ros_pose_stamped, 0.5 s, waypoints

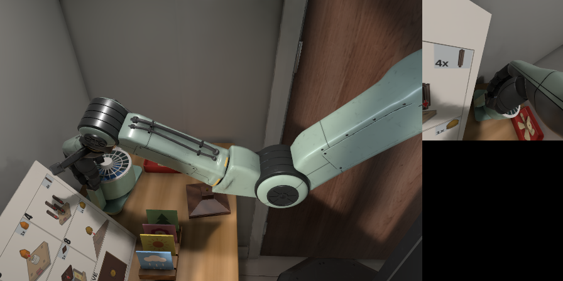R 778 -83 866, 2 1 -100, 73 -68 0, 14, tips 20 38 148, 31 72 150, 8 70 150, -13 50 72. Base. Camera 466 412 1426, 3 -76 -65, -100 -4 0
pose: {position: {x: 0.7781, y: -0.0833, z: 0.8662}, orientation: {x: -0.917, y: -0.398, z: -0.009, w: 0.002}}
gripper: {position: 0.0142}
thumb: {thumb_x: 0.0196, thumb_y: 0.0377, thumb_z: 0.1483}
index: {index_x: 0.0307, index_y: 0.0720, index_z: 0.1498}
middle: {middle_x: 0.0083, middle_y: 0.0699, middle_z: 0.1497}
ring: {ring_x: -0.0132, ring_y: 0.0496, ring_z: 0.0717}
base: {forward: 0.0000, left: 0.0000, turn_left: 0.000}

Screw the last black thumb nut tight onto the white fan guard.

pose: {position: {x: 0.7782, y: -0.0825, z: 0.8661}, orientation: {x: -0.917, y: -0.399, z: -0.008, w: 0.002}}
gripper: {position: 0.0219}
thumb: {thumb_x: 0.0193, thumb_y: 0.0336, thumb_z: 0.1477}
index: {index_x: 0.0312, index_y: 0.0764, index_z: 0.1492}
middle: {middle_x: 0.0083, middle_y: 0.0751, middle_z: 0.1495}
ring: {ring_x: -0.0132, ring_y: 0.0496, ring_z: 0.0716}
base: {forward: 0.0001, left: 0.0000, turn_left: 0.000}
